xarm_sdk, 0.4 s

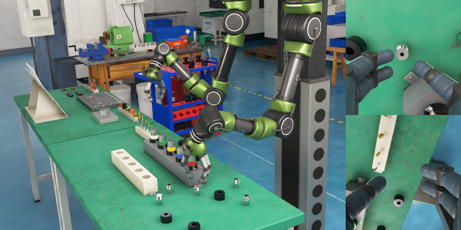R 424 -437 204, 0 0 -100, -93 -36 0, 42, tips 0 -30 145, 12 29 147, -12 29 147. L 579 237 76, 0 0 -100, 56 -83 0, 24, tips 0 21 146, 12 -20 146, -12 -20 146. Base. Camera 1300 1588 781, -41 -86 -29, -89 45 -6
right.set_servo_cartesian([423.8, -437.2, 204.0, 180.0, 0.0, -68.9])
right.set_gripper_position(284)
right.move_thumb(0.0, -30.2, 145.5)
right.move_index(11.5, 28.9, 146.6)
right.move_middle(-11.5, 29.3, 147.0)
left.set_servo_cartesian([578.9, 237.4, 76.4, 179.9, 0.1, 34.1])
left.set_gripper_position(162)
left.move_thumb(0.0, 21.4, 145.6)
left.move_index(11.5, -19.8, 146.3)
left.move_middle(-11.5, -19.7, 146.1)
base.move(0.0, 0.0, 0.0)

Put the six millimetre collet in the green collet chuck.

right.set_servo_cartesian([423.9, -437.3, 203.8, 180.0, 0.0, -68.9])
right.set_gripper_position(287)
right.move_thumb(0.0, -30.2, 145.4)
right.move_index(11.5, 29.5, 146.6)
right.move_middle(-11.5, 29.4, 146.9)
left.set_servo_cartesian([578.7, 237.3, 72.0, 180.0, -0.1, 34.6])
left.set_gripper_position(176)
left.move_thumb(0.0, 22.1, 146.1)
left.move_index(11.5, -21.4, 146.7)
left.move_middle(-11.5, -21.3, 146.3)
